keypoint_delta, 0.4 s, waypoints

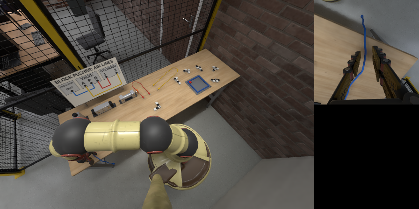R -490 963 62, -10 99 0, -53 -6 -85, 30. Base. Camera 1034, 1 88 47, 100 -1 0

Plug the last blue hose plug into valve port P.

R499537503484497474515501526 B500500500
